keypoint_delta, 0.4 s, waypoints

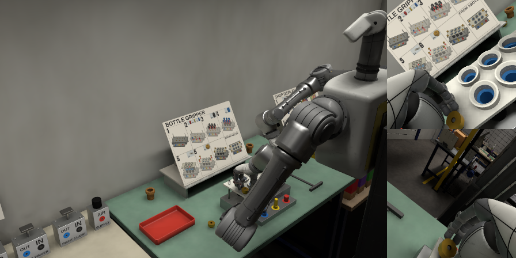R 402 871 1451, 0 100 0, 68 0 -73, 33, tips 15 26 134, 26 75 136, 7 75 135, -10 43 71. L 208 868 1282, 0 100 1, 62 0 -78, 33, tips 15 -26 134, 25 -75 136, 7 -75 136, -11 -43 71. Base. Camera 1016, 0 42 91, 100 1 0

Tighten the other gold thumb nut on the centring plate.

R501500500516500483484500516t502509500i500493500m500493500r500500500 L499501501485500518516500481t502490500i500509500m500508500r500500500 B500500500
